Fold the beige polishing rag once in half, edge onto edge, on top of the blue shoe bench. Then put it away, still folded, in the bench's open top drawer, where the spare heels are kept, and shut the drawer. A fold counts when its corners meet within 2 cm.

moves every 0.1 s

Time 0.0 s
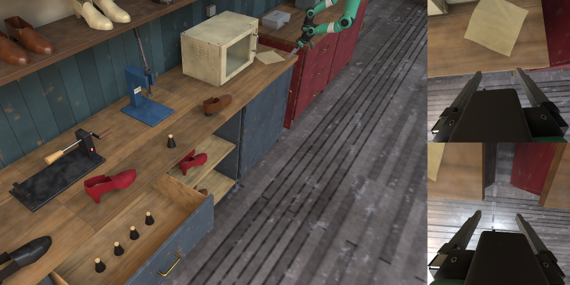C541 R679796879500600500560500580080e722691872 L646795834462588529560500580080e712711784

R500500500500500500460 L500500500500500500460
R500503504502500502460 L501498507500503500460
R500506510504501505460 L502496519501508500460
R502510517507502508460 L504492534502514501460
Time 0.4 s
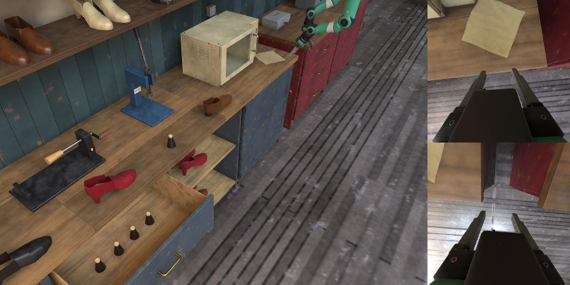C541 R679797880497600502560500580053e724693872 L646794837463588531563500578052e712711785

R504509523509503511466 L506489545502519501467
R507505526511503514500 L509486553503523501500
R510500528513503515500 L512485556503524501500
R514492528513503516500 L515484557504525501500
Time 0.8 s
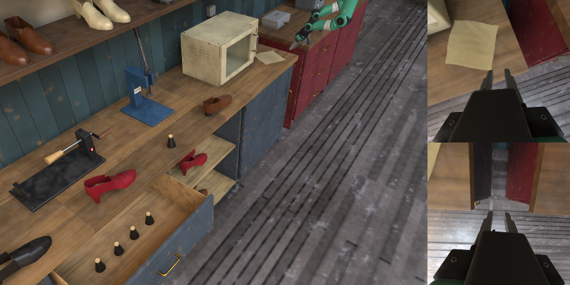C541 R681798888484598515563499578026e739703870 L649790853470586541580499560026e708711789

R517485527513504516500 L518483556504525502500
R521477526513504516500 L520481555505525502500
R524471524513505516500 L522480554505524502500
R526464522513505516500 L525479553505524502500
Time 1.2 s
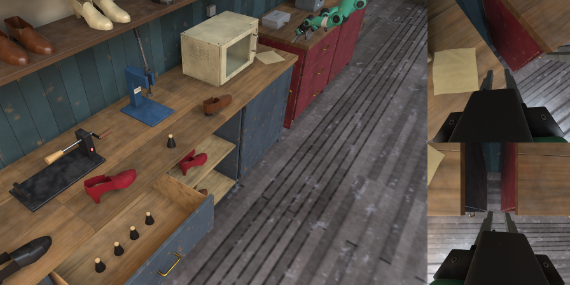C541 R688791896469590530567499575026e759710867 L656784871481583552593499536026e704710794

R526460520512505515500 L527478551506523502500
R524460517511504513500 L526479546506522503500
R520465514509503511500 L523482539505519502500
R514475510506502508500 L517487527503513502500
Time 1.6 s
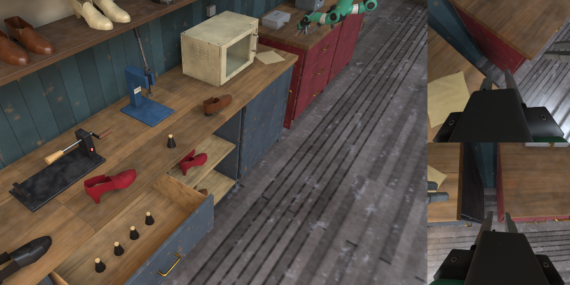C541 R695780901459582540570499572026e777711863 L664778884491580559599500515026e702709800

R508486506 L510492516502507501500
L505497506
hold
hold
hold
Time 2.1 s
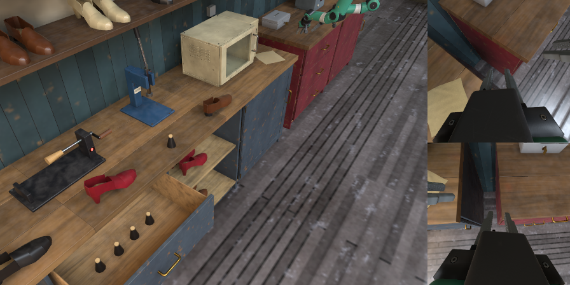C541 R697776903456579543570500571026e781711862 L667776888494579561600500509026e701708802

B500501500
B501506500
B504516500
B507529500
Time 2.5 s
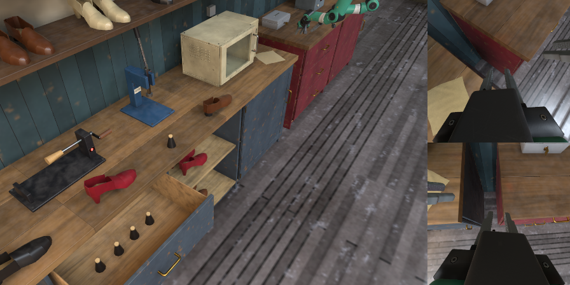C541 R694776900456579543570500571026e779711860 L664776886494579561600500509026e699708800

B509540500
B511549500
B513557500
B515563500
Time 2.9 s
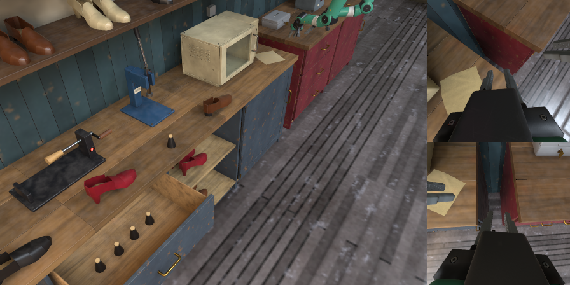C541 R678776886456579543570500571026e765711848 L648776872494579561600500509026e685708788

B516567500
B516569500
B516569500
B515567500
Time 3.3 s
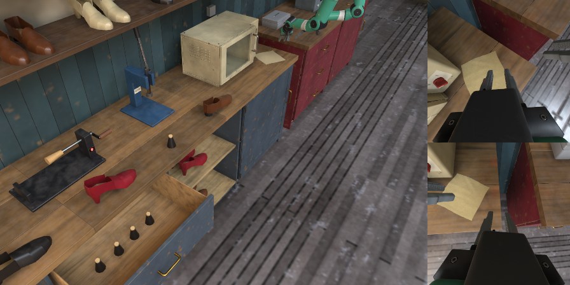C541 R656776868456579543570500571026e743711830 L626776853494579561600500509026e663708769

B514562500
L500500500 B513556500
B511548500
B509539499
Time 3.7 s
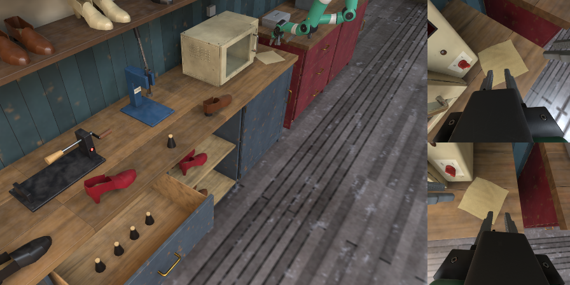C541 R639776853456579543570500571026e724711814 L608776838494579561600500509026e645708754

B507528499
B504517500
hold
hold
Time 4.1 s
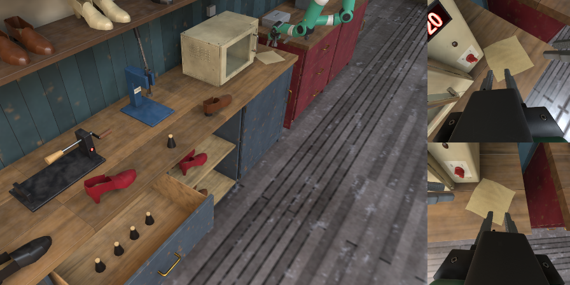C541 R634776849456579543570500571026e718711809 L604776834494579561600500509026e638708748

hold
hold
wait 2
R500503500e500503500 L500503500e500503500
R500510500e500510500 L500510500e500510500
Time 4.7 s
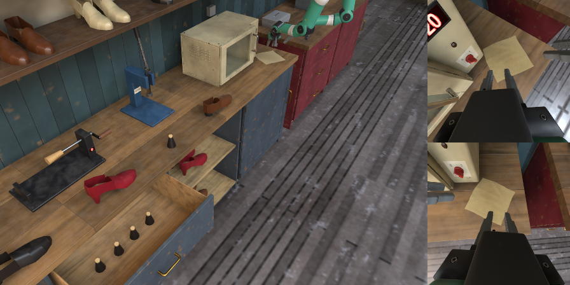C541 R635776849456579543570500571026e718711809 L604776835494579561600500509026e639708748

R500520500e500519500 L500520500e500519500
R500528500e499526500 L500528500e499525501
R500533500e499528500 L500533500e499528502
R500533500e499528500 L500533500e499528502
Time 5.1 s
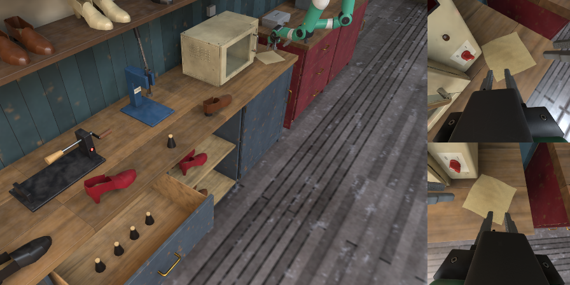C541 R635784849456579543570500571026e718718809 L604784835494579561600500509026e638715749

R500531500e499528500 L500531500e499528501
R500528500e500528500 L500528500e500528500
R500527500e500528500 L500527500e500528500
R500525500e501528500 L500525500e501528499
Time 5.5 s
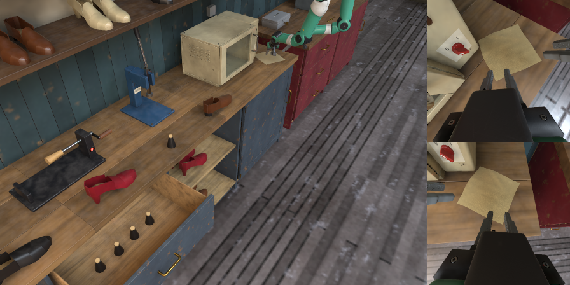C541 R634794849456579543570500571026e718727809 L604794835494579561600500509026e638724749

R500520500e502527500 L500520500e501528498
R500512500 L500512500
hold
hold
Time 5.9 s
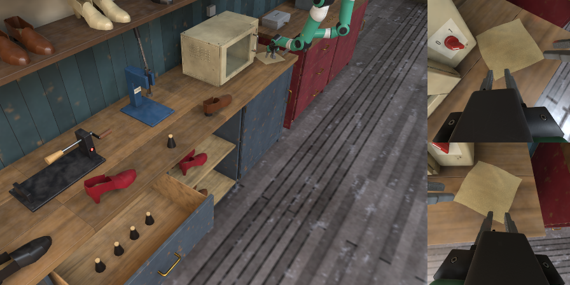C541 R635799849456579543570500571026e718734809 L604799835494579561600500509026e639731748

hold
R500510502500501500500 L500510503500501500500
R500520505 L499520507
R499529507499501498500 L498529509498501500500
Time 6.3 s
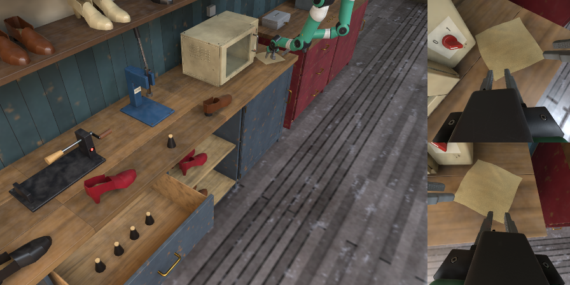C541 R635801850457579543571500571026e717734809 L604801835495579561600500508026e638731750

R499532507497501497500 L498532508495501499500
R498528505495501495500 L498529505493501499500
R499522504495501495500 L499522503493501499500
R499513502 L500513501
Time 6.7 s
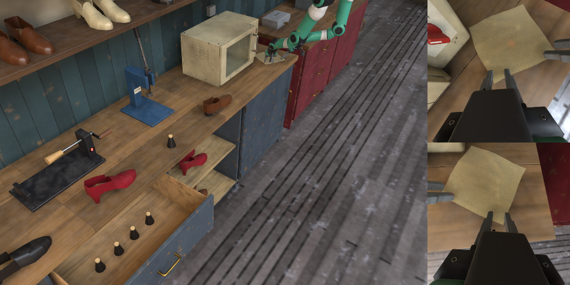C541 R634811852460582541572500570026e711734810 L603811838496582557600500507026e632726759

L500506500
hold
R501503499
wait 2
R498503498499500499490 L503503500499499500490
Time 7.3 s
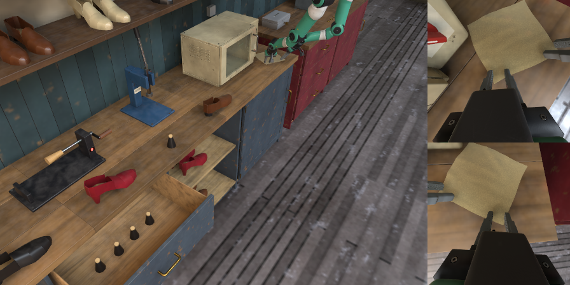C541 R634812852461583540572500570026e710734811 L603812838496583555600500507026e631725761

R496503496499500499490 L506503502499499500490
R494503496499500499490 L508503502499500500490
R496503496500500500492 L509503502
R497503497500500500493 L506503500500500500492
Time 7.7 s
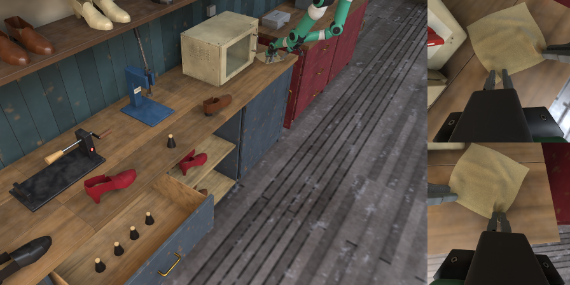C541 R632812851462584539572500570006e709734811 L604812839495584555600500508016e632725762

L505503499500500499492
R501503499500500499495 L503503498500500499495
hold
hold
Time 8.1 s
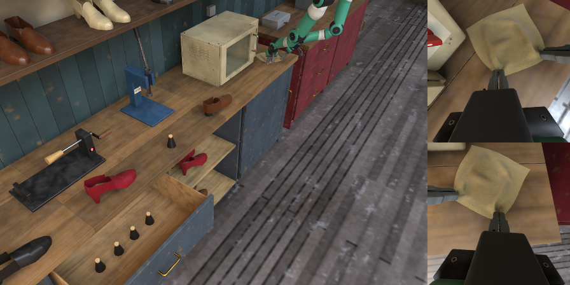C541 R631812851462583540572500570002e708734811 L605812839496583555600500508003e632725762

L502503498499500500500
hold
hold
hold
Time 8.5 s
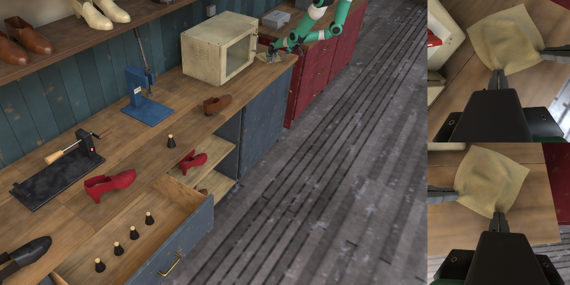C541 R631812851462583540572500570002e708734811 L605812839496583555600500508003e632725762

R502493497502500503500 L503493496504500500500
R503484496506500507500 L503483494509500501500
R504472494510500511500 L504471492515500501500
R504464494513499513500 L504462492519500502500
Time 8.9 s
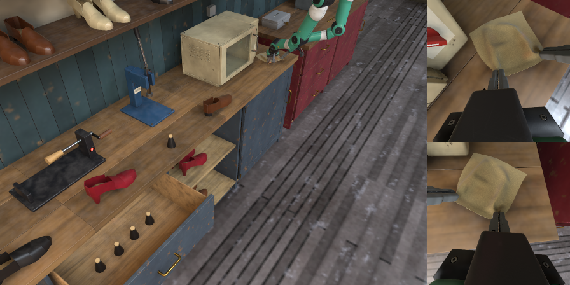C541 R632808850458579544572500570002e713734810 L606808838495579561600500508003e636729755

R505458492513498514500 L507457490519499502500
R508455490513497514500 L511453487518497503500
R513451488510494512500 L517451483515494502500
R517449487508492510500 L522450479512492502500
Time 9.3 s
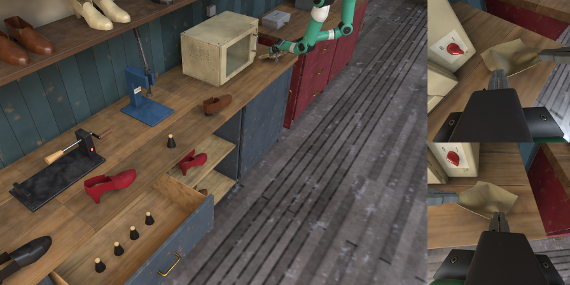C541 R634794847446566552570500572002e725733810 L608794834492566575599500510003e644733739

R521447486506490508500 L526450477510490502500
R522447485506489507500 L526449476509490502500
R522446484506489507500 L526449476509489502500
R520449485505489506500 L525451477508490501500
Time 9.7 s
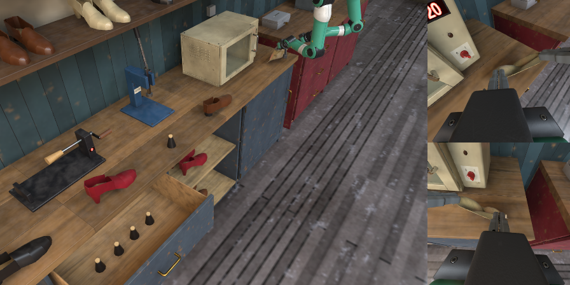C541 R641777842435558549561501579002e741728811 L616778826482558579598501521002e654734723

R514463491503490503500 L522459482506490501500
R505479501501491501500 L515470489503491500500
R492502513499494497500 L500494504499493499500
R482518524497497495500 L486515518495496498500
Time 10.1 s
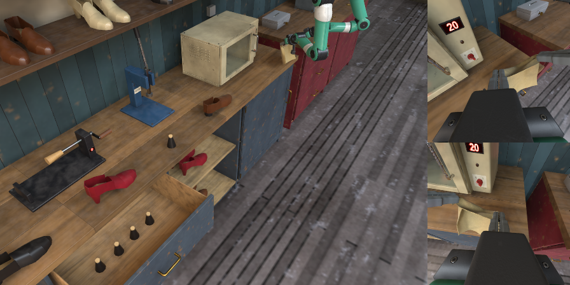C541 R644769840430556544553500585002e747724807 L622768822474555579595500531002e655732714

R473526533496499494500 L474528531492499497500
R468527538496499494500 L468530537491500497500
R468529538496499493500 L467530538491500497500
R469532537496499492500 L468533537491500497500
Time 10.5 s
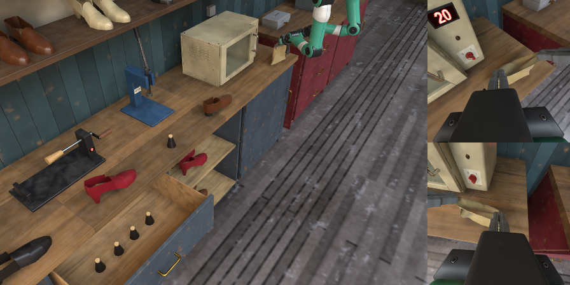C541 R635778852433562540552500585002e731730800 L613777833475562574595500532002e650734730

R471535534495500491500 L470536536491500496500
R473537532495500491500 L472538534491500496500
R476534528495500491500 L475536530491500496500
R481530523496500493500 L479531524492500497500
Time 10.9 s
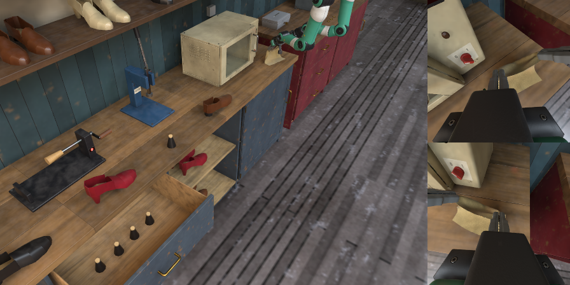C541 R626789863439570537552500586002e714734808 L604789845477570568595500532002e642731749

R488519515497500495500 L486520515
hold
hold
R500501500 L500501500499500500500
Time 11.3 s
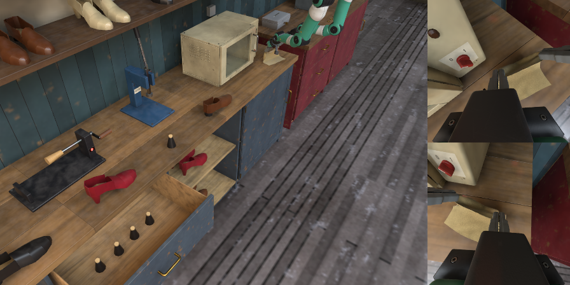C541 R623794867442574535552500586002e708734812 L600794848478573564595500532002e638729756

hold
hold
R505509492499501498500 L505509492497501499500
R510517484498503496500 L509518485495503498500
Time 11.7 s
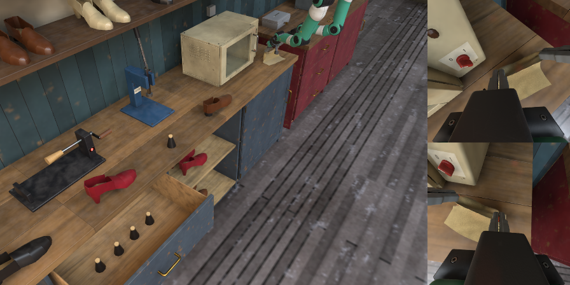C541 R623794866443574535552500585002e708734812 L600794848479574564595500532002e638728757

R515525476496504493500 L514527478493504497500
R518528472495503492500 L516529475492504497500
R519530472495502492500 L518530475491502497500
R519530474495501493500 L518530475492501498500
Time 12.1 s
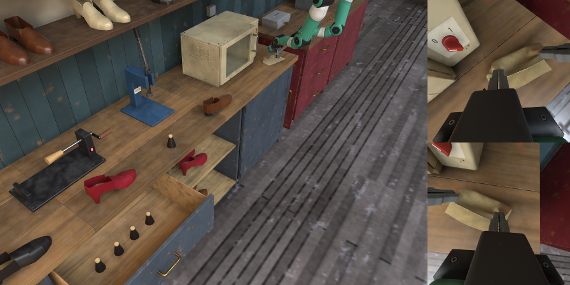C541 R628803858450580533555500583002e710734810 L605803841483580558596500528002e639729754

R517528478496500494500 L516527479494500498500
R513524483 L512523484496500499500
R508517489 L507516490
R504509495499500499500
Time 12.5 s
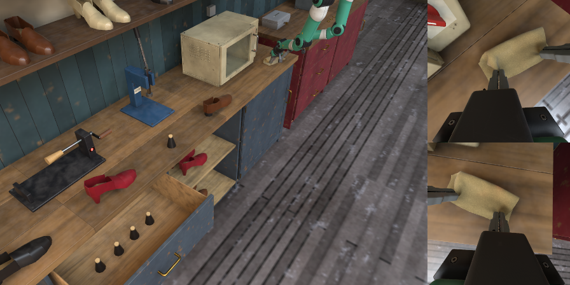C541 R633811852454583530555500583002e712734810 L609811835484583553596500528002e640730753

L501503499
hold
hold
R503502501500500499524 L498501497499500499524
R506502503 L496501495
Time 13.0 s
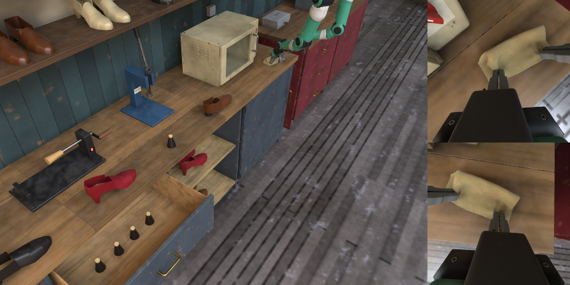C541 R633811852454583530555500583002e712734810 L609811835484583553596500528002e640730753

R507501504 L494501494
R507500504 L495500495
R506499503 L496499496
R504497503500500500500 L496496496
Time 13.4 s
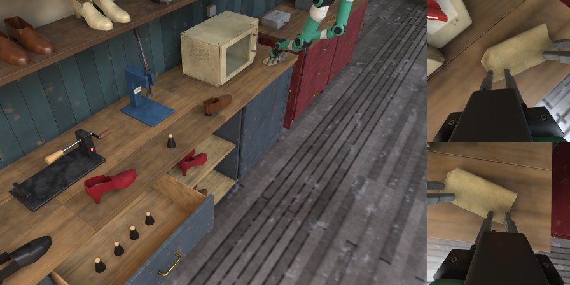C541 R635811853455584530555500583026e713734809 L608811833485584553596500528026e640730752

R503491503 L496490498
R500484504 L496484500
R498480505 L495481504
R496480507 L495481505
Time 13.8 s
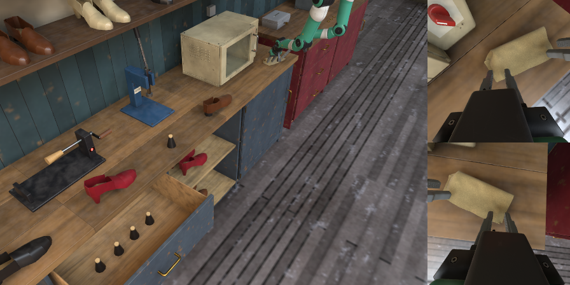C541 R636807854454584530555500583026e714734808 L606807833485584553596500528026e640731750

R496486506 L495486505
hold
hold
hold
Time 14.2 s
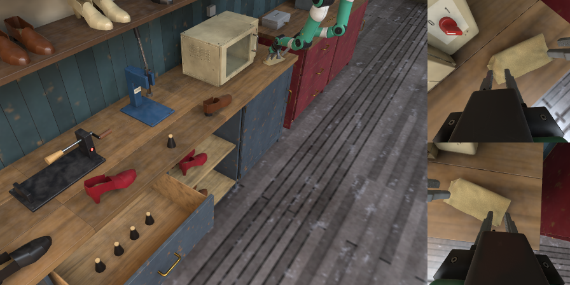C541 R635804856454584530555500583026e714734809 L605804834485584552596500528026e640731751

hold
R499506501499498501506 L500507499501500499506
R499513501498496502500 L500514499502500498500
R499519501 L500519498
R500519500498498501500 L501519499501500498500
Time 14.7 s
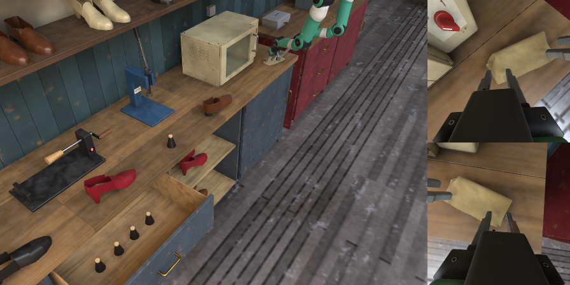C541 R634807856452583528553502585032e712734809 L605807834486583554596498528032e639730751

R501516500499499500500 L501515499500500499500
R501511500 L500511500
R501508500 L500508500
R500506500 L500506500
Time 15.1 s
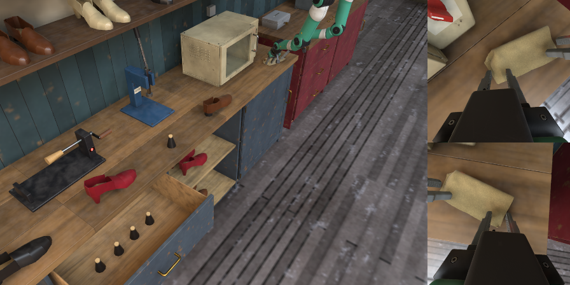C541 R634811856452584527552503585032e711734810 L605811834487583554596497528032e638729754

hold
hold
hold
hold
R497503497500500499468 L504503502499500500490
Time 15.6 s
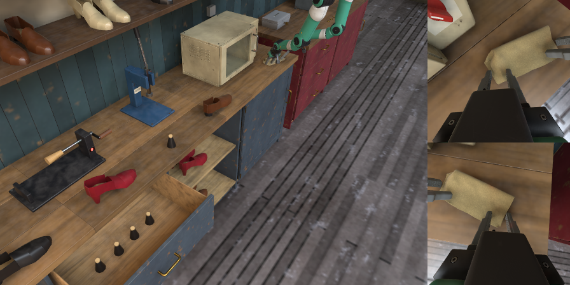C541 R634812856452583526552503585032e711734810 L605812834487583554596497528032e638729754

R494503494 L508503504499500500490
R492503492 L510503506499500500490
R494503493 L509503505499500499490
L507503503500500499490
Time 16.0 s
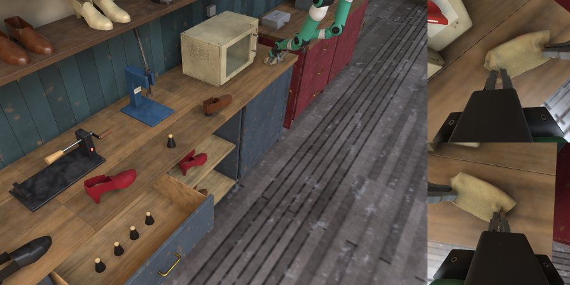C541 R632811854452583527552503585003e710734811 L607812836486583554596498528013e638729755

L504503501500500499494
L503503499499500500495
L502503498
hold
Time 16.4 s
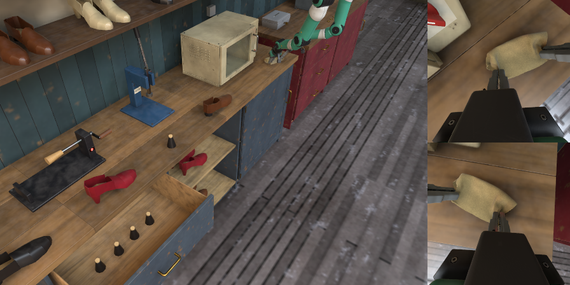C541 R631811854452583527552502585003e710734811 L608812836486583554596497528004e639729755

hold
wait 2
R502490496501501502500 L503489496502500501500
R504476494504501504500 L506474493504499503500
R509460488506502506500 L511458487508499505500
